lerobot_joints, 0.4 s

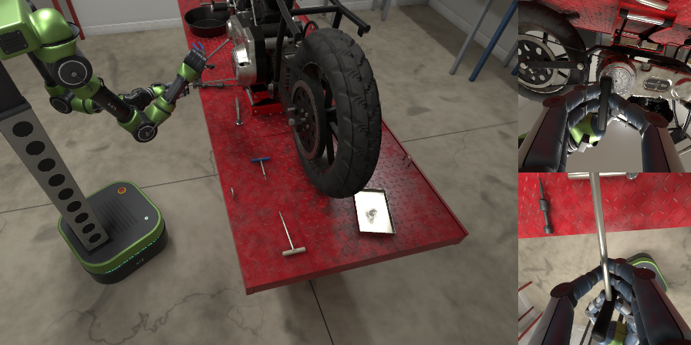R joints 8 20 114 51 -100 137, 577 -173 968, 13 22 -97, -48 -84 -26, 0, tips 0 -4 144, 12 3 146, -12 2 146. L joints -56 1 102 -81 -68 -13, 525 -151 961, 87 -50 -1, 50 86 -7, 10, tips 0 13 144, 12 -13 146, -12 -13 146. Torso joints 558. Base. Camera -165 -1317 1906, 47 46 -76, 72 -70 2
{"right_j1.pos": 8.1, "right_j2.pos": 19.6, "right_j3.pos": 113.6, "right_j4.pos": 50.5, "right_j5.pos": -99.8, "right_j6.pos": 136.6, "right_grip.pos": 0, "right_thumb_x.pos": 0.0, "right_thumb_y.pos": -3.6, "right_thumb_z.pos": 143.8, "right_index_x.pos": 11.5, "right_index_y.pos": 2.6, "right_index_z.pos": 145.6, "right_middle_x.pos": -11.5, "right_middle_y.pos": 2.2, "right_middle_z.pos": 146.0, "left_j1.pos": -56.2, "left_j2.pos": 1.0, "left_j3.pos": 102.5, "left_j4.pos": -81.0, "left_j5.pos": -67.6, "left_j6.pos": -13.0, "left_grip.pos": 8, "left_thumb_x.pos": 0.0, "left_thumb_y.pos": 13.5, "left_thumb_z.pos": 143.9, "left_index_x.pos": 11.5, "left_index_y.pos": -13.2, "left_index_z.pos": 145.6, "left_middle_x.pos": -11.5, "left_middle_y.pos": -13.3, "left_middle_z.pos": 145.9, "t1.pos": 558.0, "forward.pos": 0.0, "left.pos": 0.0, "turn_left.pos": 0.0}

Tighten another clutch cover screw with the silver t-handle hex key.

{"right_j1.pos": 8.1, "right_j2.pos": 19.6, "right_j3.pos": 113.6, "right_j4.pos": 50.6, "right_j5.pos": -99.8, "right_j6.pos": 136.6, "right_grip.pos": 0, "right_thumb_x.pos": 0.0, "right_thumb_y.pos": 5.6, "right_thumb_z.pos": 139.6, "right_index_x.pos": 11.5, "right_index_y.pos": -4.8, "right_index_z.pos": 142.2, "right_middle_x.pos": -11.5, "right_middle_y.pos": -5.7, "right_middle_z.pos": 142.5, "left_j1.pos": -55.9, "left_j2.pos": 1.0, "left_j3.pos": 101.2, "left_j4.pos": -85.8, "left_j5.pos": -66.2, "left_j6.pos": -14.9, "left_grip.pos": 0, "left_thumb_x.pos": 0.0, "left_thumb_y.pos": -3.2, "left_thumb_z.pos": 136.1, "left_index_x.pos": 11.5, "left_index_y.pos": 2.7, "left_index_z.pos": 138.8, "left_middle_x.pos": -11.5, "left_middle_y.pos": 1.4, "left_middle_z.pos": 140.0, "t1.pos": 558.0, "forward.pos": 0.0, "left.pos": -0.1, "turn_left.pos": 0.0}
